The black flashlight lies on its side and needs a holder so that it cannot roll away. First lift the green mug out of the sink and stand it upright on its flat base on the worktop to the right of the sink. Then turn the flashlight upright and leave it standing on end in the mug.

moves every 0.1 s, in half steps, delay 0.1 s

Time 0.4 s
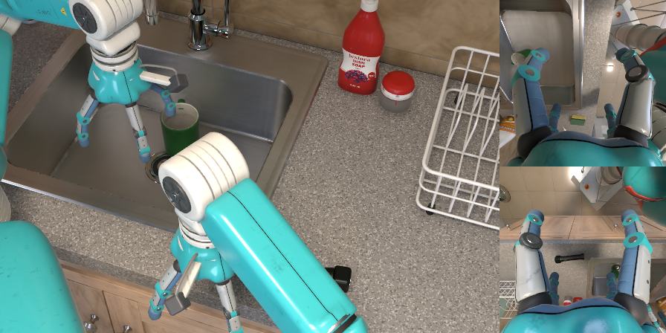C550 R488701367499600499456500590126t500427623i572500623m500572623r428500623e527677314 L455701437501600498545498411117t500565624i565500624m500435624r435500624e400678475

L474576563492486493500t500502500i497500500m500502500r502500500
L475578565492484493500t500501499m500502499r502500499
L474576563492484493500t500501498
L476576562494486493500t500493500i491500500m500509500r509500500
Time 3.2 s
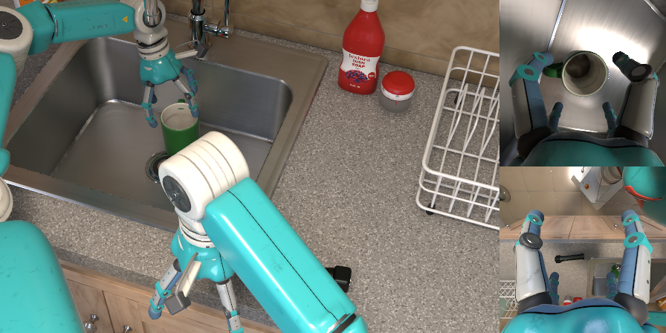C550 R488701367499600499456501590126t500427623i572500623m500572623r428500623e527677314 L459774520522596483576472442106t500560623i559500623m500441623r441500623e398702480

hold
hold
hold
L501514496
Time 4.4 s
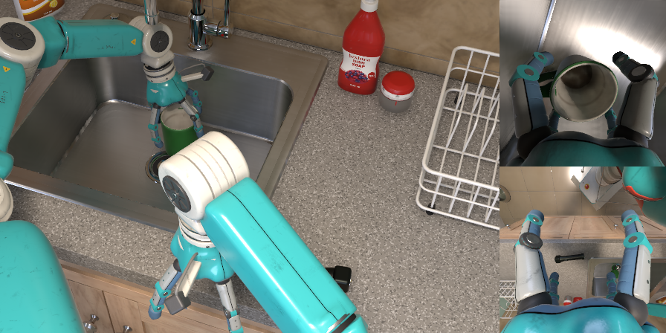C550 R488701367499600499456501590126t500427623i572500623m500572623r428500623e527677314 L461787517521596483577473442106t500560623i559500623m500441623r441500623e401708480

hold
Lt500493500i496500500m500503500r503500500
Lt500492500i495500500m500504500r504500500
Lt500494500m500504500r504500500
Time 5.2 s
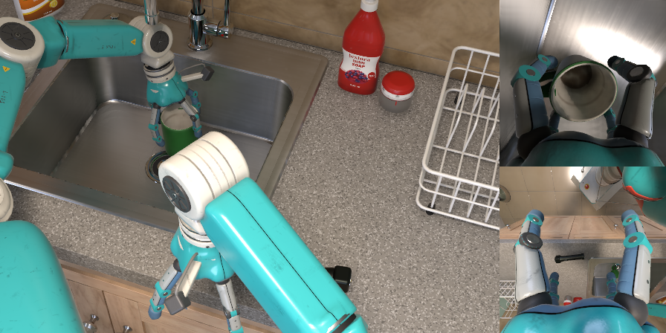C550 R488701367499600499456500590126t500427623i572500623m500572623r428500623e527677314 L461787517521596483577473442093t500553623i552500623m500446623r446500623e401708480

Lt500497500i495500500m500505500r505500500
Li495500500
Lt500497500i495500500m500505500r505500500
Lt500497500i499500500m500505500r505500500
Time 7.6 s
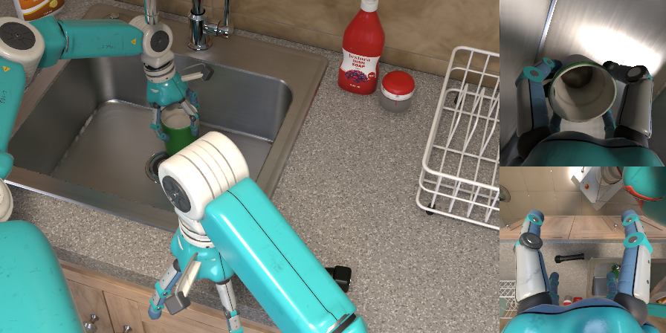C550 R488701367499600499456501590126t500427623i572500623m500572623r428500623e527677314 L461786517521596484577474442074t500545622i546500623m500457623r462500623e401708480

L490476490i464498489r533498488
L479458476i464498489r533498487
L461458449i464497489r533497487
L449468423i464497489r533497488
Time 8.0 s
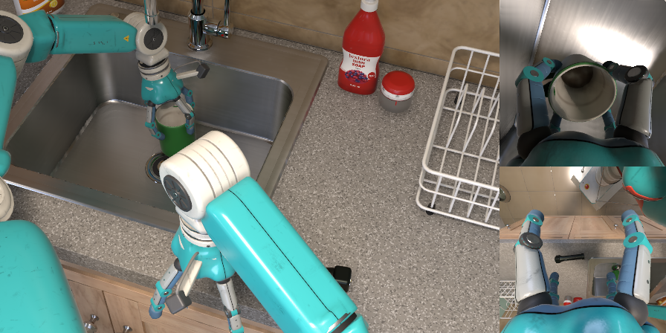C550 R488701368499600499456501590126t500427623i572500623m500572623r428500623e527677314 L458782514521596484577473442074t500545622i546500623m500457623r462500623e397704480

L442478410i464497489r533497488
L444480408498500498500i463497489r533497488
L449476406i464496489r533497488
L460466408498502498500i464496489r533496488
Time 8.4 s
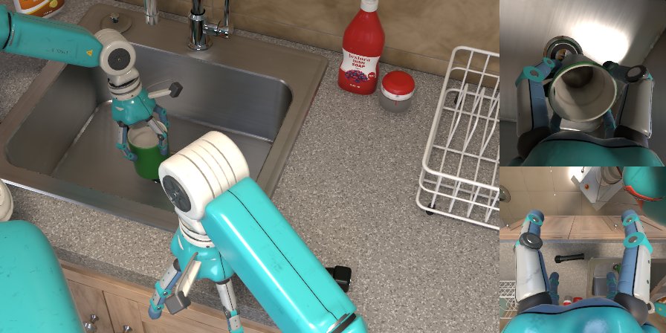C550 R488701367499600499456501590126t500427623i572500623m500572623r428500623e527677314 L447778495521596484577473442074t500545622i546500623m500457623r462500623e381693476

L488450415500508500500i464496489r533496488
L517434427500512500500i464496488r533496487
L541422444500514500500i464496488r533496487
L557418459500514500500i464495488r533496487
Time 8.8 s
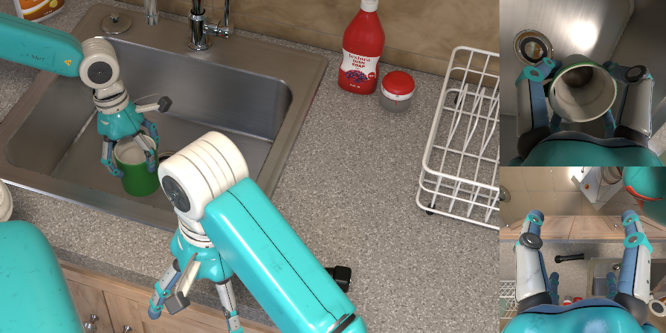C550 R488701367499600499456501590126t500427623i572500623m500572623r428500623e527677314 L446767478521596483573473437074t500545622i546500623m500457623r462500623e373684470

L562418464500514500500t500480497i464495489r533496487
L564418466500514500500i465495489m500535488r533495487
L564422466500516500500i464495489r533495487
L568424465500516500500i464495489r533495487e562510522
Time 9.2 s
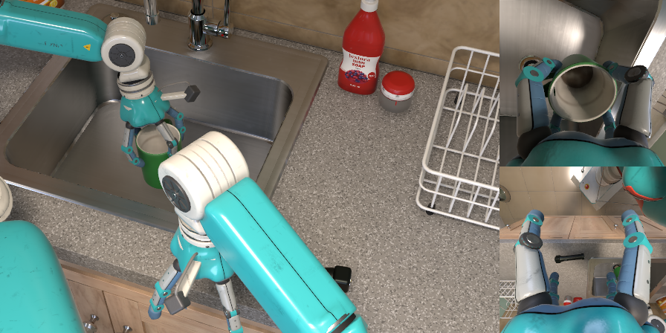C550 R488701367499600499456501590126t500427623i572500623m500572623r428500623e527677314 L460750470518596480566473430074t500545622i546500623m500457623r462500623e378686473

L574434462500518500500i464495489m500536488r533495487
L581442460500522500500t500481497i464495489r533495487
L587458459500524500500i464495489r533495487
L591470458502526498500i465495489r533495487
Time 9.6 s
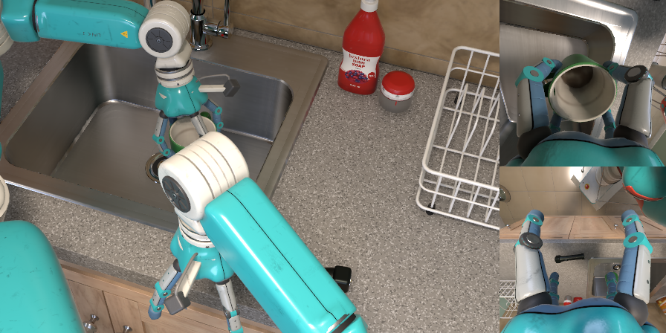C550 R488701367499600499456501590126t500427623i572500623m500572623r428500623e527677314 L477738461515596477555473421074t500545622i546500623m500457623r462500623e394689478

L593484458502528498500i465495489r533495487
L595492457500530500500i464494489r533495487
L598496459500530500500i464494489r533495487e614514480
L598498459502530498500i464494489m500536487r533494487e610506468
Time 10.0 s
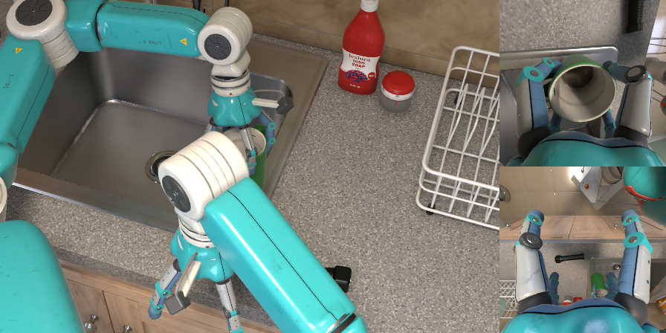C550 R488701367499600499456501590126t500427623i572500623m500572623r428500623e527677314 L498736452509596475536473411074t500545622i546500623m500457623r462500623e419693478

L596500459502530498500i465494489r533494487
L594500460502530500500i465494489r533494487
L592496462500528498500i464494489m501537487r533494487
L586498463500526498500i464494489r533494488
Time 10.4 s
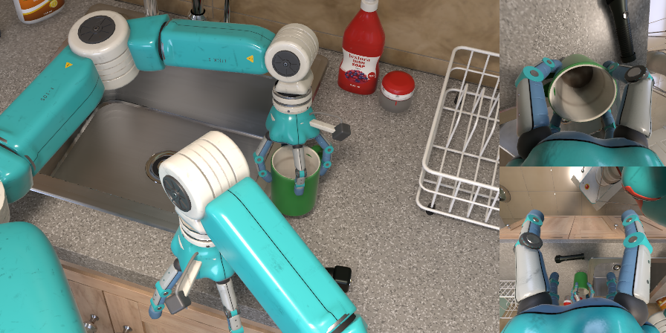C550 R488700367499600499456501590126t500427623i572500623m500572623r428500623e527677314 L519737444504596473515473405074t500545622i546500623m500457623r462500623e443695469

L565500470502520500500i464494489r533494488
L544498478502514500500t500482498i465494489r533494488
L521496492i465494489r533494488
L505494497500502498500i464494489r533494488
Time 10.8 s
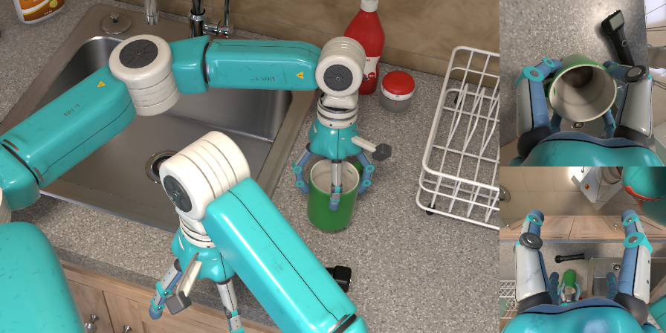C550 R488700367499600499456501590126t500427623i572500623m500572623r428500623e527677314 L532737438500596473502473404074t500545622i546500623m500457623r462500623e459696456

Li464493489r533494488
Li464493489r533494488
L498498500502500500500i465493489r533494488
L496512501506500499500i465493489r533493488
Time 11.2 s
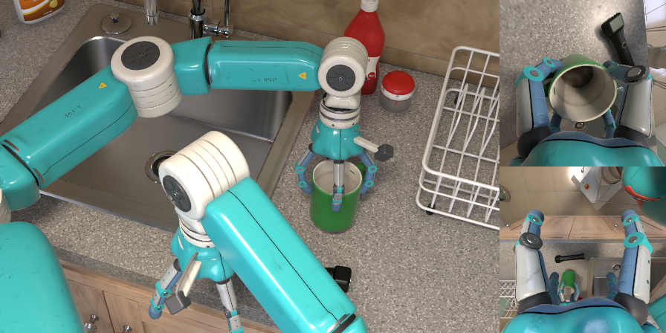C550 R488700367499600499456500590126t500427623i572500623m500572623r428500623e527677314 L532737438500596473501473404074t500545622i546500623m500457623r462500623e460696455

L494526499508500498500i465493489r533493488
L496530499508500498500i464493489r533493488
L498522498i464493489r533493488
L498516498i465493489r533493488
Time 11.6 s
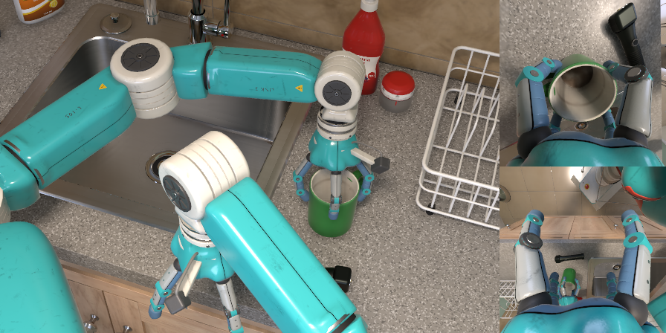C550 R488701367499600499456501590126t500427623i572500623m500572623r428500623e527677314 L532743438501598478501478402074t500545622i546500623m500457623r462500623e460698456

L496512499t500482498i465493489m501537486r533493488
Li465493489r533493488
Li465493489m501537486r532493488
Lt500483498i464493489m501537487r532493488
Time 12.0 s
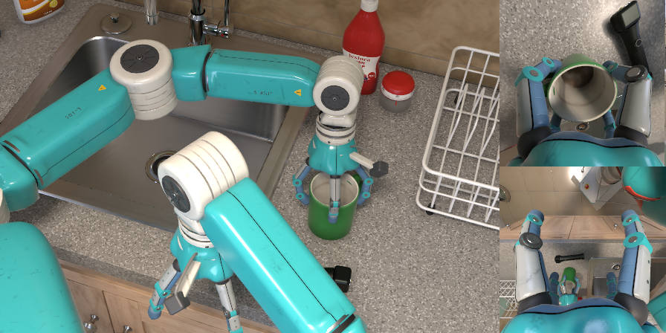C550 R488701367499600499456500590126t500427623i572500623m500572623r428500623e527677314 L532745438501598478501478402074t500545623i546500623m500458623r462500622e459699457

Li464492489m501536487r532493488
L498508498t500484498i471494493m501532490r526496493
Lt500489500i480495498m501528493r517494498
Lt500503504i506497503m500508503r491497505
Lt500517503i535498496m500483504r458498497
Lt500526500i548500486m500474501r446500487
Lr457500487
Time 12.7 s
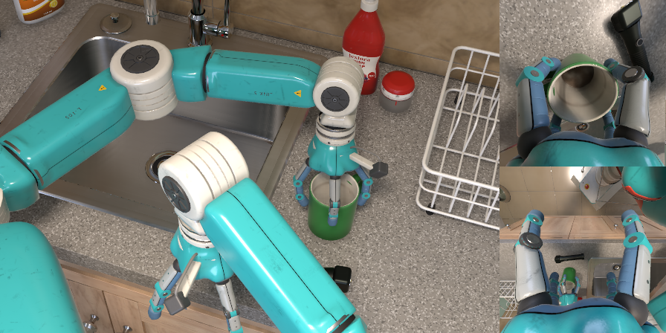C550 R488701367499600499456501590126t500427623i572500623m500572623r428500623e527677314 L531746438501598478501478402081t500550626i554500625m500456626r453500627e459699457

Lt500513497i519500490m500481496r478500489
Li509500493r490500493
Lt500502499r492500494
L500492500t500497500m500503499
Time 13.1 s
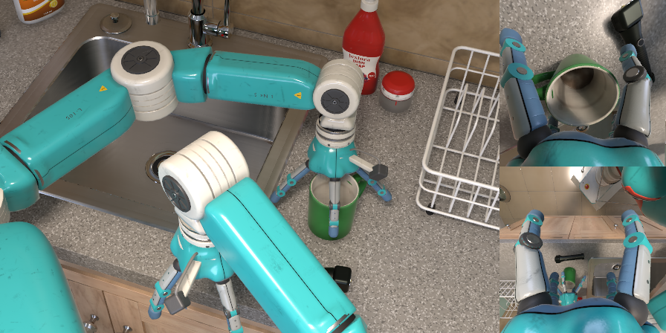C550 R488700367499600499456501590126t500427623i572500623m500572623r428500623e527677314 L531746438501598478501478402126t500572624i593500612m500430624r410500614e459700457

L500464500502502502500t500486500m500511500
L500432500507504503500t500487500m500511500
L500414498509508504500t500489499m500511499
L501414487511510506500t500494499m500510499
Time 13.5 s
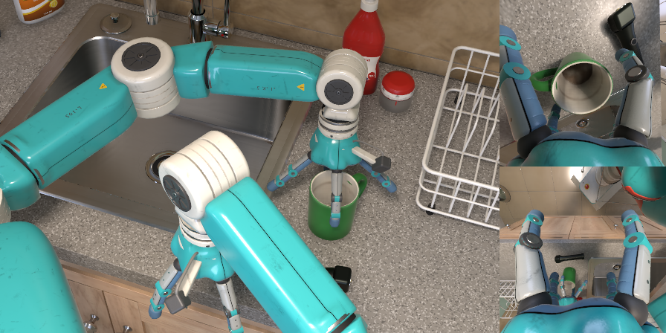C550 R488700367499600499456501590126t500427623i572500623m500572623r428500623e527677314 L532739438500598480500480402111t500561624i596500609m500437624r404500609e460696455

L506438454514512507500t500495500m500511500
L511468418516514509500t500496500m500512500
L513494399518514508500t500495500m500513500
L513514397518514506500t500493500m500512500
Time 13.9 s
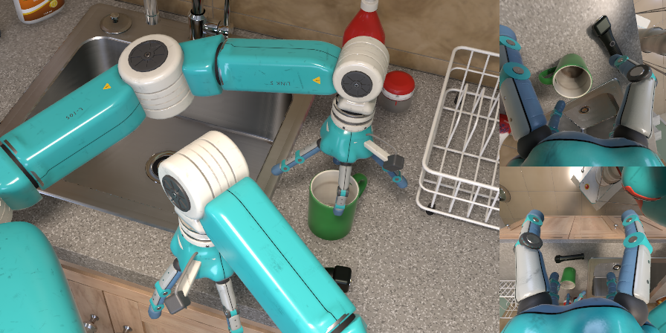C550 R488700367499600499456501590126t500427623i572500623m500572623r428500623e527677314 L533726429493599489492489401092t500554623i596500609m500449623r404500609e467688445

L511540410513512505500t500492500m500505500
L509556428509510504500t500492500m500505500
L505556454505506503500t500492500
L500542473502502502500t500493500
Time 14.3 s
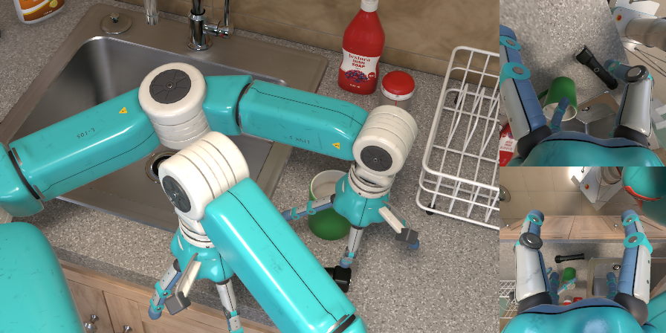C550 R488700367499600499456501590126t500427623i572500623m500572623r428500623e527677314 L536734410488599501483499401074t500546623i596500609m500459623r404500609e475690432

L499520488t500496499i499500501m500510498
Lt500497500i501500500m500501500
Lm500499500
hold
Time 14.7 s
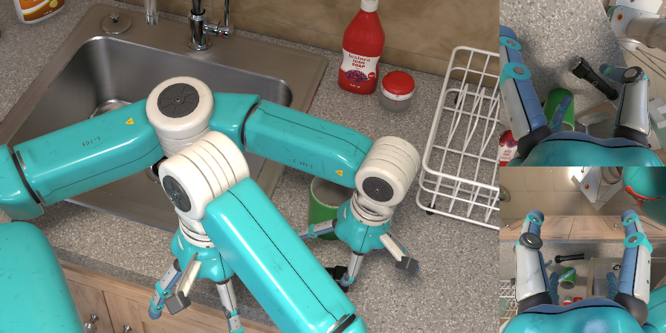C550 R488700367499600499456501590126t500427623i572500623m500572623r428500623e527677314 L537740406487599502482500402061t500540623i596500609m500465622r404500609e476693430

L498502498t500497500m500504500
L494524501500502500500t500495500m500505500
L491548504
L493558504t500495500m500504500
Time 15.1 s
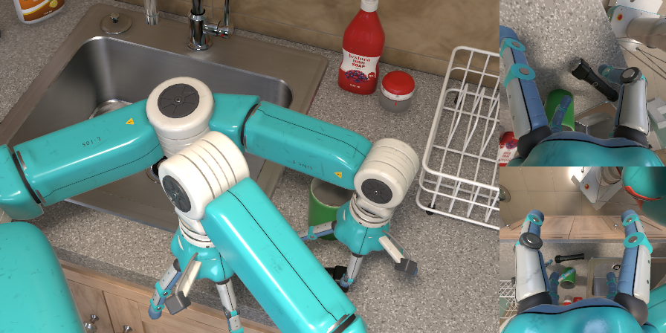C550 R488700367499600499456500590126t500427623i572500623m500572623r428500623e527677314 L536743407487599502481500402058t500537623i595500610m500465623r404500609e476694431

L495554503t500495500m500504500
L496544499t500495500m500504500
L498532498t500495500m500504500
L498518500t500495500m500504500
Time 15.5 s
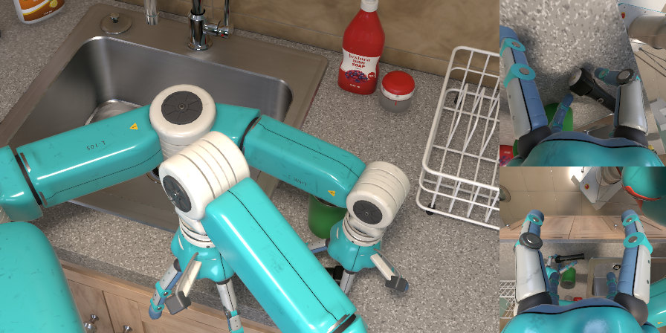C550 R488700367499600499456500590126t500427623i572500623m500572623r428500623e527677314 L535755407487599503481500402048t500531623i595500610m500469623r404500609e475700433

Lt500495500m500504500
Lt500495500m500504500
Lt500495500m500504500
Lt500495500m500504500
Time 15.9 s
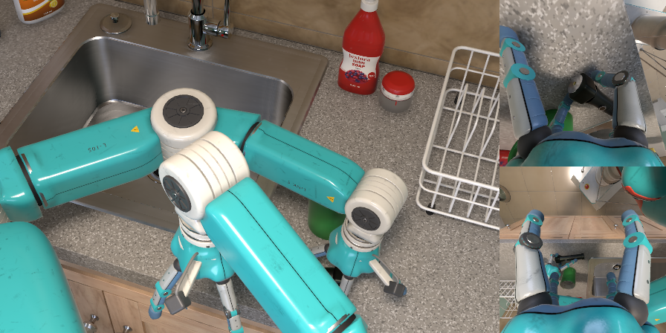C550 R488700367499600499456500590126t500427623i572500623m500572623r428500623e527677314 L535757407487599503481500402038t500525623i595500610m500474623r404500609e475702434

Lt500495500m500504500
Lt500495500m500504500
Lt500499500m500501500
Lt500496498i500500499m500506498r501500501
Lt500493496i497500502m500511495r504500504
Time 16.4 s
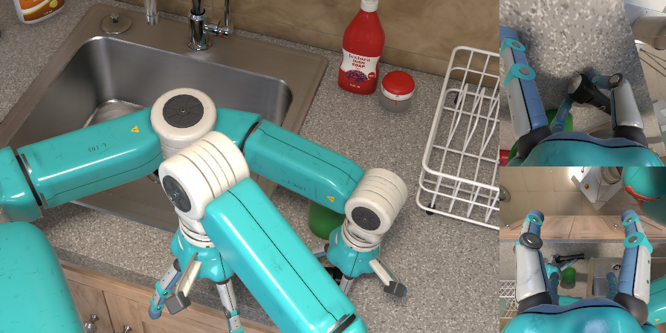C550 R488700367499600499456500590126t500427623i572500623m500572623r428500623e527677314 L535757407487599503481500402030t500520624i595500610m500477623r404500609e475702434

Li494500505r507500505
Lt500493497i494500504m500511496r506500505
Li496500503r505500504
Li497500502r505500504
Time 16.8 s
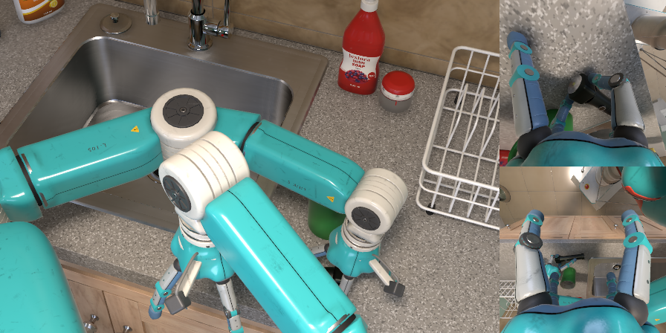C550 R488700367499600499456500590126t500427623i572500623m500572623r428500623e527677314 L535757408487599503481500402029t500520623i588500616m500478623r409500613e475702434

L498492498i495500503
L496470499
L492444500r505500504
L486424503i496500502r504500503
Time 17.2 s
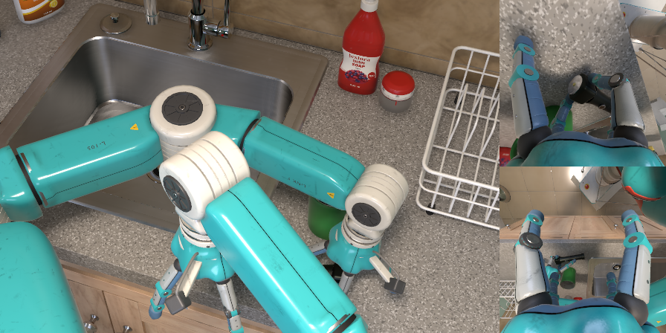C550 R488701367499600499456500590126t500427623i572500623m500572623r428500623e527677314 L535753407487599503481500402029t500520623i583500618m500478623r412500616e475700434

L480416502
L475418505i496500502
L468428505
L464440506i496500502
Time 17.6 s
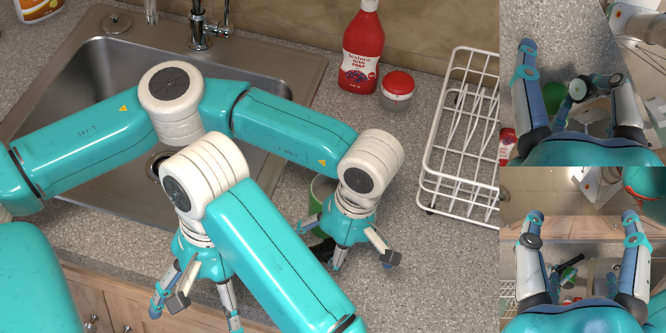C550 R488700367499600499456500590126t500427623i572500623m500572623r428500623e527677314 L530737408487599502481500402029t500520623i580500620m500478623r415500618e473692437

L464448506
L467452507500500500500e476460521
L469450507e477452515
L477438509500500498500e474454512
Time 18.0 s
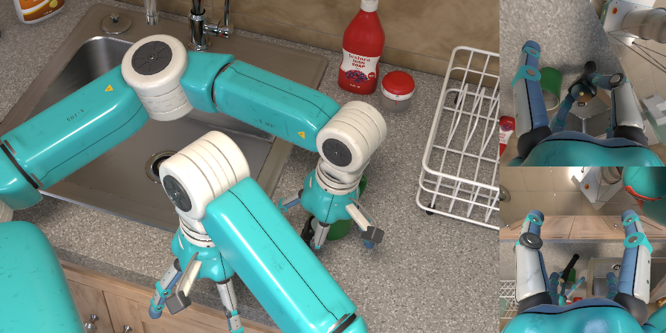C550 R488700367499600499456500590126t500427623i572500623m500572623r428500623e527677314 L524727410487599502481500402029t500520623i577500622m500478623r416500618e468684442

L487428515499500494500e477452505
L501410524498500490500e473446500
L509404535497500486500e477450497
L519412551497500486500
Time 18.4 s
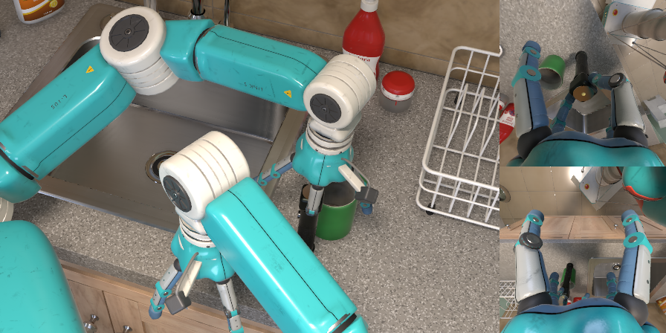C550 R488701367499600499456500590126t500427623i572500623m500572623r428500623e527677314 L522710414493600501481500402029t500520623i576500622m500478623r416500618e462673443

L526430566499500488500
L533458579
L534482583
L529494568
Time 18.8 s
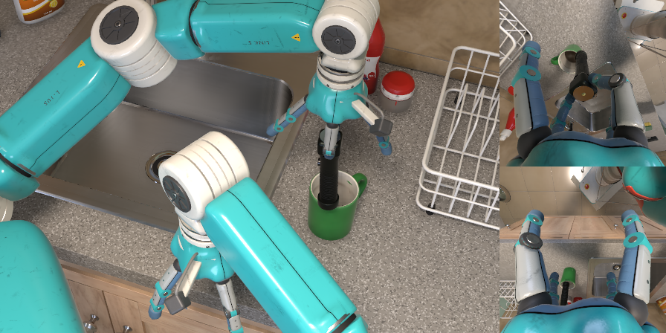C550 R488701367499600499456501590126t500427623i572500623m500572623r428500623e527677314 L528698429500600500481500402029t500520623i576500622m500478623r416500618e461668442

L518496547
L507496521
L501496506
hold
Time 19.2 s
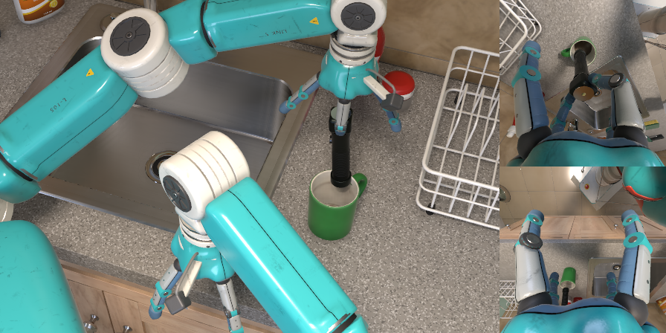C550 R488700367499600499456501590126t500427623i572500623m500572623r428500623e527676314 L532698438500600500481500402029t500520623i576500622m500478623r416500618e464670438

hold
L498496498500500498500
hold
L499508496500500500500
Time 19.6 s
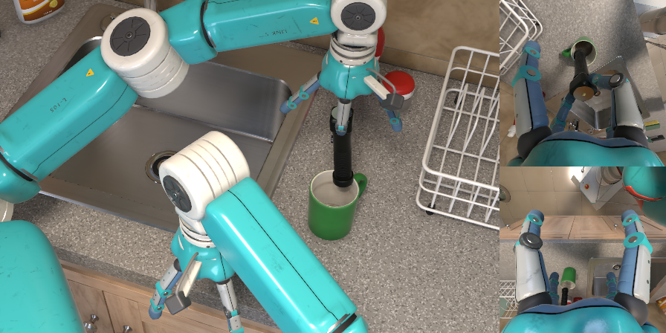C550 R488700367499600499456500590126t500427623i572500623m500572623r428500623e527676314 L532698438501600500481500402029t500520623i576500622m500478623r416500618e464670438

L502530489501500504500
L504552489501500506500
L502564491
L499570494
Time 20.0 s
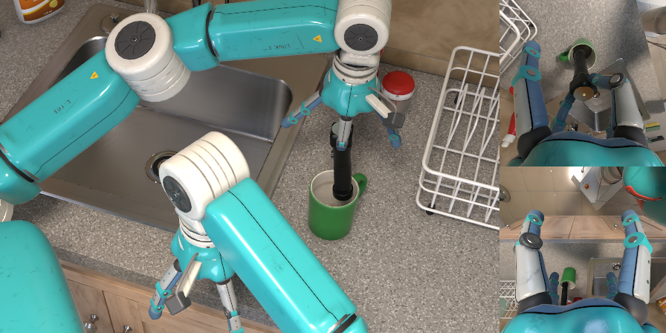C550 R488701367499600499456500590126t500427623i572500623m500572623r428500623e527677314 L533707436498600500481500402029t500520623i576500622m500478623r416500618e465673440

L497570497
L498560498498500500500
L500546498
L498532498
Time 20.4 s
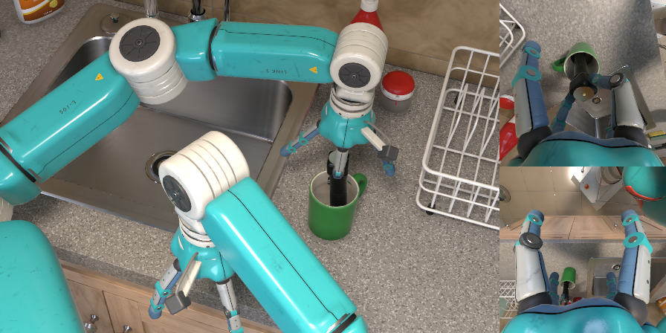C550 R488700367499600499456500590126t500427623i572500623m500572623r428500623e527676314 L533720436498600500481500402029t500520623i576500622m500478623r416500618e464680446

L498520498
L498510498
L498508500
hold
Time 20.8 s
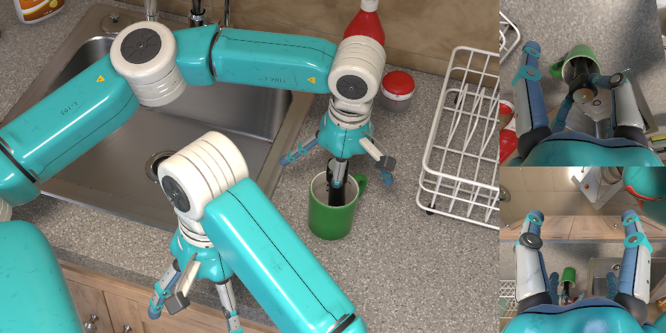C550 R488700367499600499456500590126t500427623i572500623m500572623r428500623e527676314 L533726436498600500481500402028t500520623i576500622m500478623r416500618e464682447

L498500500
hold
Lt500496499m500505498
Lt500499500m500501500
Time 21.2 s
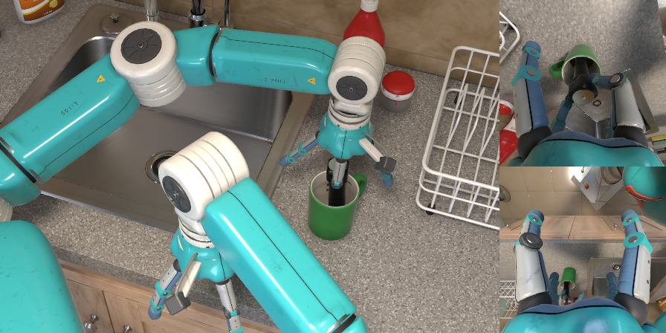C550 R488701367499600499456500590126t500427623i572500623m500572623r428500623e527677314 L533726436498600500481500402028t500520623i576500622m500478623r416500618e464683447

Lt500502500m500498500
Lt500503500m500497500
Lt500504500m500496500
Lt500509500i506500497m500492500r497500498
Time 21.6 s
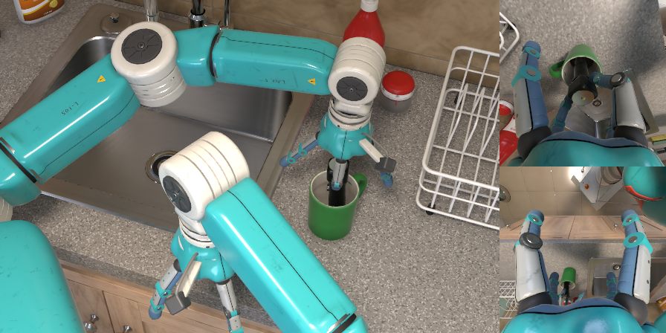C550 R488701367499600499456501590126t500427623i572500623m500572623r428500623e527677314 L533726436498600500481499402033t500522623i576500622m500476623r416500618e464683447

Lt500515500i512500493m500487500r493500494
Li515500490m500489500
Li513500491r495500496
Li510500493r491500492
